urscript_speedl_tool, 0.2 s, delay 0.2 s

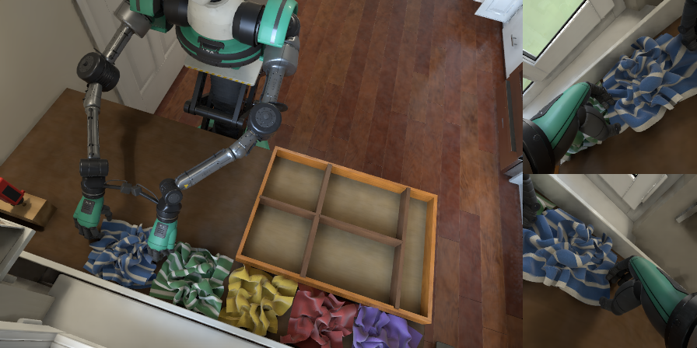R -428 998 329, 0 100 0, -30 0 -95, 38, tips 15 21 124, 21 73 126, 4 74 125, -12 74 122, -27 76 109. L -237 998 272, 0 100 0, 30 0 95, 38, tips 15 -20 125, 24 -73 126, 6 -73 126, -10 -40 66, -21 -39 59. Base. Camera 1764, 6 88 47, 100 -7 0

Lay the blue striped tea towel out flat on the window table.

speedl(in_tool([-0.001, 0.001, 0.030, 0.00, 0.00, 0.00]), a=5) # right
rq_move(155) # right
set_thumb([0.000, 0.000, 0.000]) # right
set_index([0.000, 0.000, 0.000]) # right
set_middle([0.000, 0.000, 0.000]) # right
set_ring([0.000, 0.000, 0.000]) # right
set_little([0.000, 0.000, 0.000]) # right
speedl(in_tool([0.000, 0.000, 0.030, 0.00, 0.00, 0.00]), a=5) # left
rq_move(154) # left
set_thumb([0.000, 0.000, 0.000]) # left
set_index([0.000, 0.000, 0.000]) # left
set_middle([0.000, 0.000, 0.000]) # left
set_ring([0.000, 0.000, 0.000]) # left
set_little([0.000, 0.000, 0.000]) # left
set_base([0.000, 0.000, 0.00])
